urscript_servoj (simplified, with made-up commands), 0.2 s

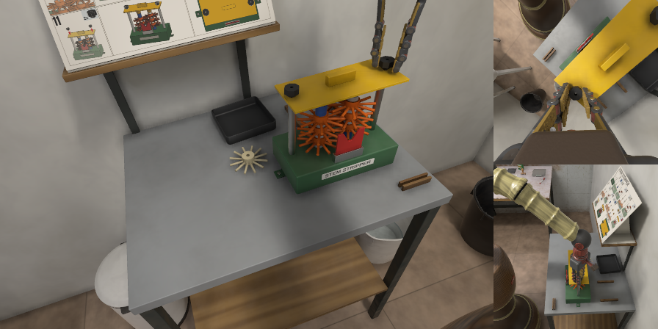R joints 11 18 26 85 0 50 -153, 624 -115 241, 0 0 -100, 62 78 0, 26. Torso joints 256. Base. Camera 125 263 545, 70 -9 -71, -24 -97 -11
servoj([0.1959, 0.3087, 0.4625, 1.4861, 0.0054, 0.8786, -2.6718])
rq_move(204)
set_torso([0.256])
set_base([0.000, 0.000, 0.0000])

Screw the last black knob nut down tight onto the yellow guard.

servoj([0.1942, 0.3074, 0.4642, 1.4871, 0.0020, 0.8761, -2.1312])
rq_move(220)
set_base([0.000, 0.000, -0.0001])
